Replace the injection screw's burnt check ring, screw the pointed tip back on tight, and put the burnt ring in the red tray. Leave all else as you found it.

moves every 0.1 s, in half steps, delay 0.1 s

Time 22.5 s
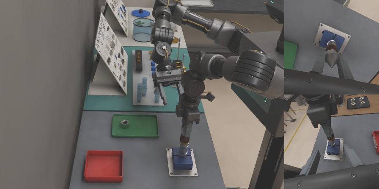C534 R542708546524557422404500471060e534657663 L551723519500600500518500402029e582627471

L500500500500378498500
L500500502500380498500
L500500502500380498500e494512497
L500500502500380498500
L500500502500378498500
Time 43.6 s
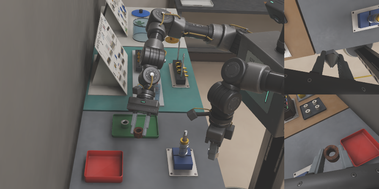C534 R505720510482567428404503527033e527659620 L566702469500600500541500591029e618621437

R411564490506538501500e503534442
R411564492506538499500
R419558493504534500500
R431550494504530500500
R451536496504522502500
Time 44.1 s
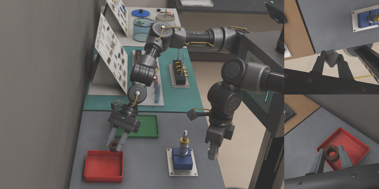C534 R482736507462571440417502555033e527668606 L566702469500600500541500591029e618621437

R470522497504516502500
R486510499
hold
hold
hold
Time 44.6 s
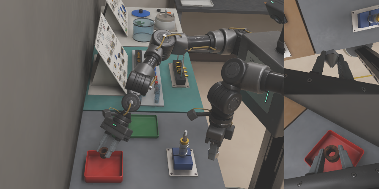C534 R475741506455572447424500565033e529672599 L566702469500600500541500591029e618621437

R502504498
R502512496
R502528496
R500538496
R500546496
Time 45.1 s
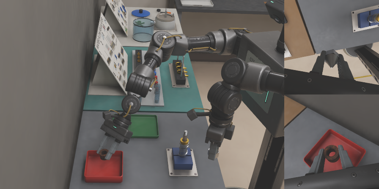C534 R475744506455572447424500565033e529674598 L566702469500600500541500591029e618621437

R500548496
R502540496
R502532498
R502520500
R500512500500500500515
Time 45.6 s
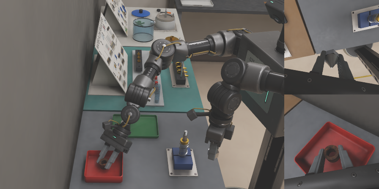C534 R475755505455572447424500565033e530682595 L566702469500600500541500591029e618621437

R500504500
hold
hold
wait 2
R500490502
R502478504
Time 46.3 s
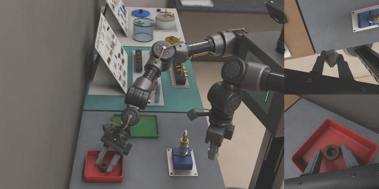C534 R475756505455572447424500565048e530683595 L566702469500600500541500591029e618621437

R502458504
R507444507498500500503
R510434519498502500500
R515438537498504502504
R523450558498508502500
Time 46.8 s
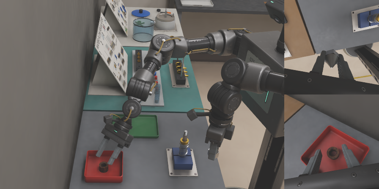C534 R476746507454571447424500565051e528676599 L566702469500600500541500591029e618621437

R529466578498512502500e487458577
R534478591496514504500
R535486599496516504505
R537492603496516504500
R535494601496516504500
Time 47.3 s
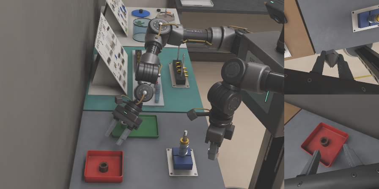C534 R483738525447568450431499572058e525667619 L566702469500600500541500591029e618621437

R535506599496516504500
R535516597496518504504
R534524593496518504500e506510564
R532530591497516506503e505514558
R532534591497516506500
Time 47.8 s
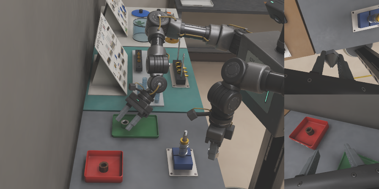C534 R492739550437564456442500582062e526667638 L566702469500600500541500591029e618621437

R532534590496516504500
R529530582496516504500
R526526570496514504500
R519518551498510502500
R511512531
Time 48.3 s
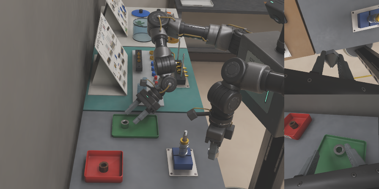C534 R500746570429559462453500588065e528674652 L566702469500600500541500591029e618621437

R505506516500502500500
hold
hold
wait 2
R496502498500500502492
R492508497500500502488
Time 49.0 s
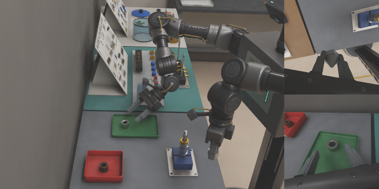C534 R501748575428559464455500590065e529675656 L566702469500600500541500591029e618621437

R483518493
R475524490500500500497
R471530489e500520498
R471528487e497518494
R475524488
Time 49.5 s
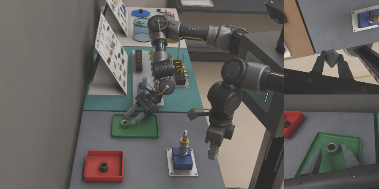C534 R497752573427559464456500590050e529680656 L566702469500600500541500591029e618621437

R481516490
R487510493
R493506495
R496504498
hold
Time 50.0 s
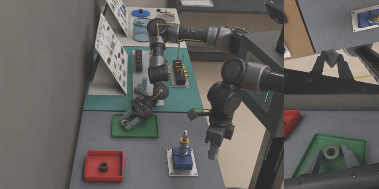C534 R492757571427559464455500590050e528683654 L566702469500600500541500591029e618621437

hold
R502498502500500500460
R502498500500500500460
R500498500500500500460
R500500500500500500460
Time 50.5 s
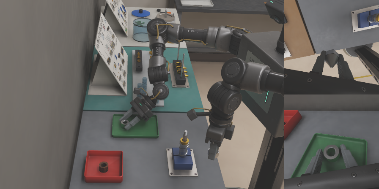C534 R492757571427559464455500590038e528683655 L566702469500600500541500591029e618621437

R500500500500500500490
R500500500500500500490
R500500500500500500490
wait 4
R500492500
R502482500
R506464495500496500500
R513452489500490500500
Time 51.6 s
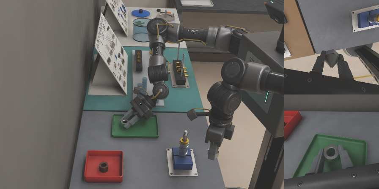C534 R492755570427559464455500590034e528682655 L566702469500600500541500591029e618621437

R524440476500482500500 L502498500
R537432463500474500500
R546430454500466500500
R552432449500462500500e505456508
R554434449500460500500e507460509
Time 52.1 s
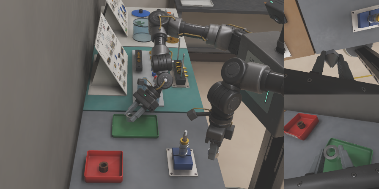C534 R499741564435559452441500580034e529673656 L566702469500600500541500591029e618621437

R556434447500458500500e507458505
R557436447498458500500e506462503
R559438445498458500500
R563446444500460500500
R567452442500458500500
